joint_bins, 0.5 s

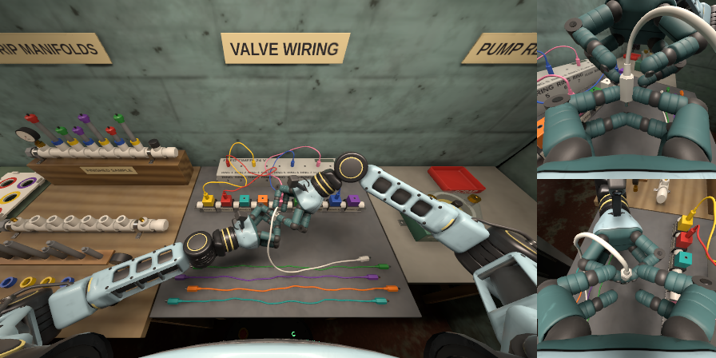R joints 47 47 -55 116 101 -71 41, 373 -24 161, -20 72 -67, 97 25 -2, 21, tips 19 -19 109, 19 19 109, -19 19 109, -19 -19 109. L joints 17 49 -62 124 135 -3 -3, 376 -38 135, 39 -92 -7, -91 -40 9, 5, tips 19 11 106, 19 -11 108, -19 -4 106, -19 4 106. Torso joints 693. Base. Head 0 49. Camera 131 0 591, 66 0 -75, 0 -100 0

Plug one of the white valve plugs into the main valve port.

168 99 102 120 99 76 163 49 128 128 128 128 128 128 128 128 128 128 128 128 128 128 128 128 128 128 128 0 128 128 128 128 128 128 128 128 128 128 128 128 128 128 128 128 128 128
